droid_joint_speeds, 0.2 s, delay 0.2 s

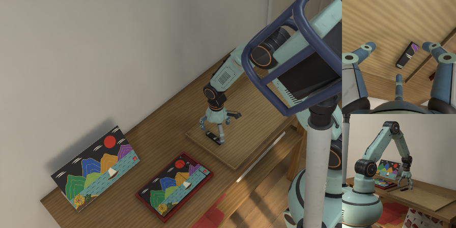R joints -4 30 111 0 31 -82, 445 34 47, 0 1 -100, 6 100 1, 111, tips 0 -64 147, 55 32 147, -55 32 147. Torso joints 278. Base. Camera -226 748 1221, 56 -40 -73, -69 -71 -13

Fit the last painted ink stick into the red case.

[0.01, 0.00, -0.01, 0.00, 0.01, -0.01, 0.21, 0.000, 0.000, 0.000, 0.000, 0.000, 0.000, 0.000, 0.000, 0.000, 0.000, 0.000, 0.000, 0.00]
